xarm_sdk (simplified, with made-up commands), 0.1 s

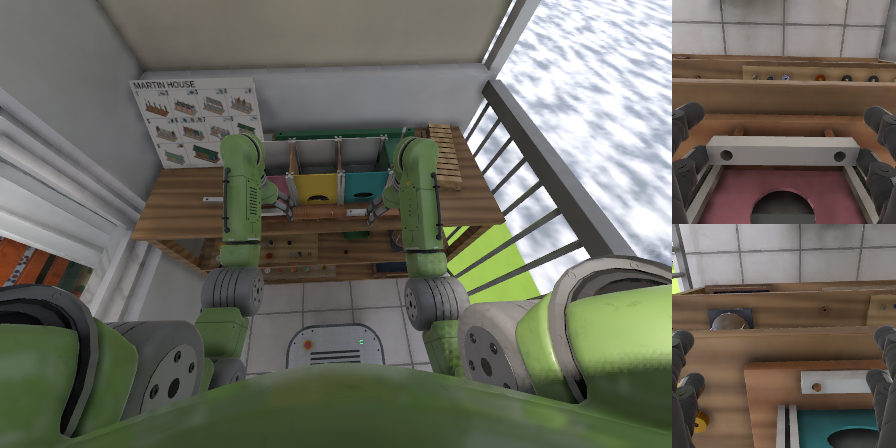R 467 -199 73, 0 0 -100, 0 100 0, 126, tips 19 -74 147, 18 74 146, -18 74 146, -18 -74 147. L 502 189 65, -3 0 -100, 1 100 0, 116, tips 19 66 146, 18 -66 146, -18 -66 146, -18 66 147. Base. Camera 100 -3 677, 50 -3 -86, -5 -100 0
right.set_servo_cartesian([467.4, -199.1, 72.8, -179.8, 0.0, 179.8])
right.set_gripper_position(850)
right.move_thumb(18.7, -73.9, 146.7)
right.move_index(18.4, 74.2, 146.5)
right.move_middle(-18.4, 74.0, 146.3)
right.move_ring(-18.4, -73.6, 146.6)
left.set_servo_cartesian([502.5, 188.6, 64.9, 179.9, -1.7, 179.7])
left.set_gripper_position(782)
left.move_thumb(18.5, 65.9, 146.4)
left.move_index(18.4, -66.1, 146.4)
left.move_middle(-18.4, -66.3, 145.9)
left.move_ring(-18.4, 66.3, 146.9)
base.move(0.0, 0.0, 0.0)

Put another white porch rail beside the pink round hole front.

right.set_servo_cartesian([467.3, -199.1, 72.3, -179.7, 0.0, 179.8])
right.move_thumb(18.6, -73.8, 146.7)
right.move_index(18.4, 73.7, 146.7)
right.move_middle(-18.4, 73.5, 147.0)
right.move_ring(-18.4, -74.1, 146.3)
left.set_servo_cartesian([503.6, 188.7, 57.7, 179.9, -1.6, 179.7])
left.set_gripper_position(783)
left.move_thumb(18.5, 66.2, 146.3)
left.move_index(18.4, -66.1, 146.2)
left.move_middle(-18.4, -61.2, 146.9)
left.move_ring(-18.4, 61.2, 148.4)
base.move(0.0, -0.1, 0.0)
